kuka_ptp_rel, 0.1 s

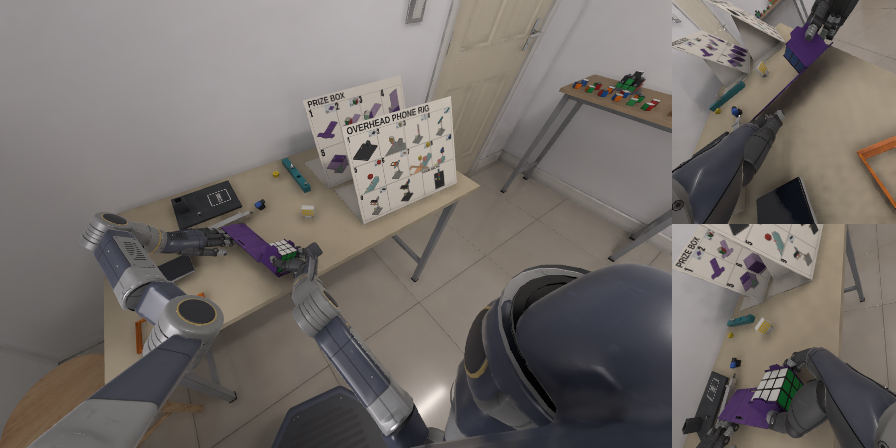R joints 48 -16 -73 108 -40 -48 134, 493 -33 60, 77 57 -27, 39 -77 -50, 58, tips 15 15 124, 23 88 126, 6 87 125, -10 43 56, -22 42 51. L joints -10 56 52 49 -4 -96 -96, 597 183 -2, -1 0 -100, -30 95 0, 29, tips 55 -104 74, 27 -143 97, 4 -153 102, -18 -145 97, -40 -123 85. Torso joints 505. Base. Camera 106 -28 604, 61 -24 -75, -36 -93 0

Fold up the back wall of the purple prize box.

R: GRIP(43.0)
L: PTP_REL {A1 -0.08, A2 -0.01, A3 -0.03, A4 -0.22, A5 0.04, A6 0.28, A7 0.09}
L: GRIP(29.6)
